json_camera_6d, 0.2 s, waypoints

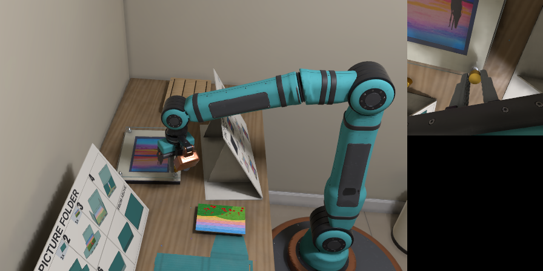R -93 106 1373, -5 78 62, 88 -26 40, 21. Base. Camera 1001, 4 -79 -61
{"arm": {"position": [-0.093, 0.106, 1.373], "rotation": [-0.474, -0.564, 0.676, 0.879, -0.260, 0.400], "gripper": 0.021}, "base": [0.000, 0.000, 0.000]}

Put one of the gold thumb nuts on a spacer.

{"arm": {"position": [-0.094, 0.112, 1.379], "rotation": [-0.474, -0.566, 0.675, 0.879, -0.259, 0.401], "gripper": 0.000}, "base": [0.000, 0.000, 0.000]}
